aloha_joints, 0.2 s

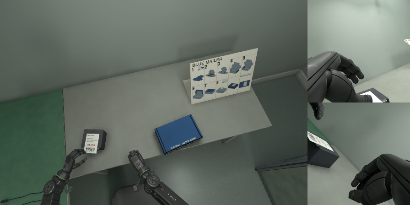R joints -25 29 -33 117 -45 -18 58, 349 -79 913, 49 23 -84, 76 36 55, 5, tips 13 30 105, 18 48 105, 4 48 105, -11 49 103, -23 51 92. L joints -22 22 -1 97 127 -38 -88, 400 171 935, 43 -69 -58, -70 15 -70, 30, tips 13 -18 105, 18 -60 105, 3 -61 105, -11 -61 102, -23 -63 92. Torso joints 886. Base. Camera 193 -206 1947, 40 -5 -92, -19 -98 -3
[-0.380, 0.385, -0.024, 1.691, 2.225, -0.665, -1.534, 0.37, 0.013, -0.018, 0.105, 0.018, -0.060, 0.105, 0.003, -0.061, 0.105, -0.011, -0.061, 0.102, -0.023, -0.063, 0.092, -0.434, 0.514, -0.570, 2.044, -0.794, -0.314, 1.013, 0.07, 0.013, 0.030, 0.105, 0.018, 0.048, 0.105, 0.004, 0.048, 0.105, -0.011, 0.049, 0.103, -0.023, 0.051, 0.092, 0.886, 0.000, 0.000, 0.000]

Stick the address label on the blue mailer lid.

[-0.265, 0.197, 0.086, 1.333, 2.332, -1.033, -1.920, 0.37, 0.014, -0.018, 0.104, 0.018, -0.060, 0.105, 0.003, -0.061, 0.105, -0.011, -0.062, 0.102, -0.023, -0.064, 0.092, -0.433, 0.514, -0.571, 2.043, -0.794, -0.313, 1.013, 0.07, 0.012, 0.030, 0.105, 0.018, 0.048, 0.106, 0.004, 0.049, 0.105, -0.011, 0.049, 0.103, -0.023, 0.050, 0.092, 0.886, 0.000, 0.000, 0.000]
